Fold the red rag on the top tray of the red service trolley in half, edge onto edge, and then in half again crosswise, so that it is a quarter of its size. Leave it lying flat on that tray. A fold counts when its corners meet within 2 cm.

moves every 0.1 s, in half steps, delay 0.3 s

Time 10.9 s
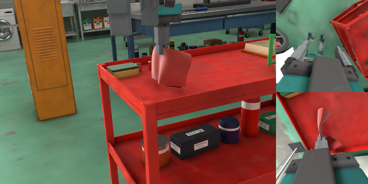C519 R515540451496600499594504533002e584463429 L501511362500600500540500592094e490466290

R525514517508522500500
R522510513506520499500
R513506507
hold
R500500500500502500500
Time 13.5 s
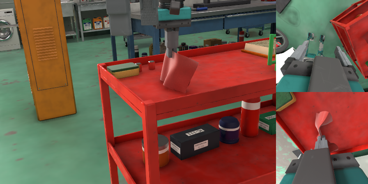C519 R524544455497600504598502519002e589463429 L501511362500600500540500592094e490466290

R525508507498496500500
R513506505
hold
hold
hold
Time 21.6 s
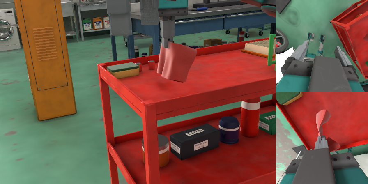C519 R519536451496600502598503521002e589507437 L501511362500600500540500592094e490466290

hold
hold
hold
hold
hold
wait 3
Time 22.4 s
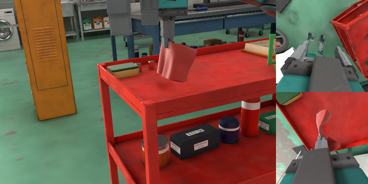C519 R519536451496600502598503521002e589507437 L501511362500600500540500592094e490466290

hold
R505516507
R511532515
R519532524
R521524529
R522518531
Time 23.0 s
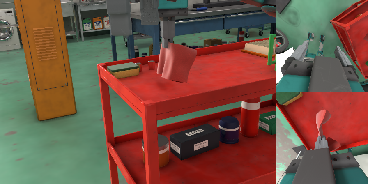C519 R520537452496600502598503521002e589508437 L501511362500600500540500592094e490466290

R524514532502498500500
R521512529
R516510522500498500500
R510506512
hold
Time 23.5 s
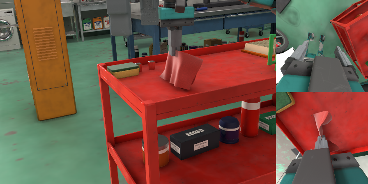C519 R526544460496600503598503522002e596508437 L501511362500600500540500592094e490466290

hold
hold
hold
hold
hold
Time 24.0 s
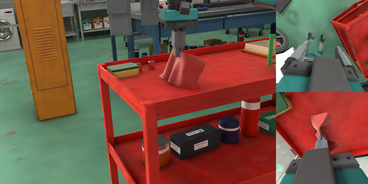C519 R528545463496600502597503523002e597508437 L501511362500600500540500592094e490466290

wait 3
R517506508498498502500
R535512517497498504500
R541514519495496505500
R540514516494496507500
R540518514494496511500
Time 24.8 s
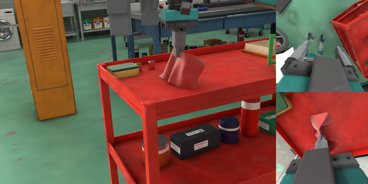C519 R529545463496600502597504523002e599508437 L501511362500600500540500592094e490466290

R540520512493494515500
R536520514492496519500
R532520515491496525500
R529522516492496529500
R525524517492498531500
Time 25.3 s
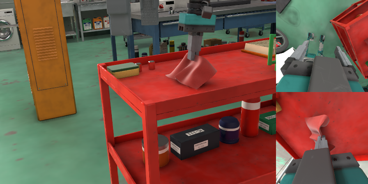C519 R541550468487599496595514527002e613504436 L501511362500600500540500592094e490466290

R521524519489498532500
R519524518489496532500
R515522515492496529500
R510518510493496523500
R507512506495498513500
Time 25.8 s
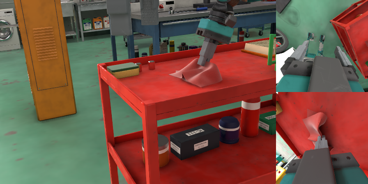C519 R548557472461591487587542527002e625494432 L501511362500600500540500592094e490466290

hold
hold
hold
R489484492505500487500
R480470486510500471500
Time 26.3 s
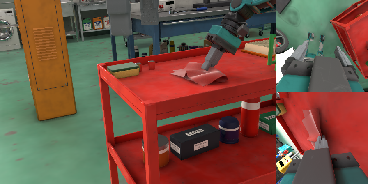C519 R551561475446582481577557527002e626493432 L501511362500600500540500592094e490466290

R477462485511502466500
R476460487511504468500
R476456487511504468500
R475452485511504466500
R471448482511504468500
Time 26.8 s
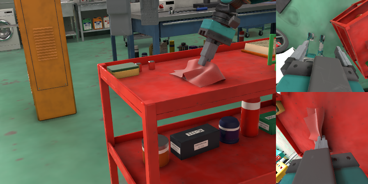C519 R547555472461591486586541529002e625495433 L501511362500600500540500592094e490466290

R466444479510504471500
R462438476508504479500e424512511
R457438473507504487500
R447446469504502491500e428494503
R438460465502500492500e431484500
